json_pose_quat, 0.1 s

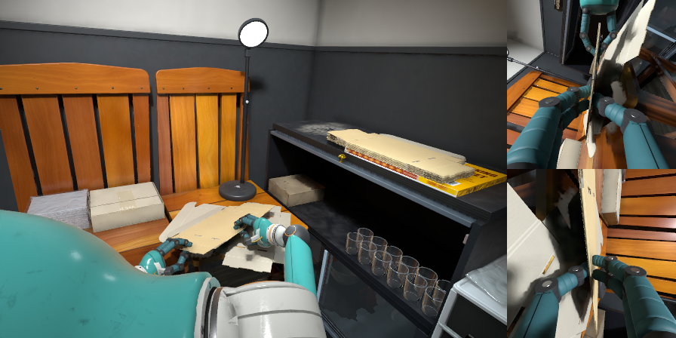R 743 -94 93, 54 76 -35, 20 29 94, 0, tips 0 -7 144, 12 7 145, -12 7 145. L 618 45 85, 91 -42 -1, -14 -28 -95, 0, tips 0 8 145, 12 -7 147, -12 -8 147. Base. Camera -41 -242 626, 92 13 -37, 17 -98 5
{"right": {"position": [0.743, -0.094, 0.093], "rotation": [0.176, 0.246, 0.784, 0.542], "gripper": 0.000, "thumb": [0.000, -0.007, 0.144], "index": [0.012, 0.007, 0.145], "middle": [-0.012, 0.007, 0.145]}, "left": {"position": [0.618, 0.045, 0.085], "rotation": [0.280, -0.470, 0.532, -0.646], "gripper": 0.000, "thumb": [0.000, 0.008, 0.145], "index": [0.012, -0.007, 0.147], "middle": [-0.012, -0.008, 0.147]}, "base": [0.000, 0.000, 0.000]}

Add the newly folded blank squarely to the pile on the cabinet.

{"right": {"position": [0.744, -0.095, 0.093], "thumb": [0.000, 0.010, 0.133], "index": [0.012, -0.007, 0.139], "middle": [-0.012, -0.006, 0.138]}, "left": {"position": [0.599, 0.054, 0.088], "gripper": 0.003, "thumb": [0.000, 0.011, 0.144], "index": [0.012, -0.010, 0.146], "middle": [-0.012, -0.011, 0.146]}}
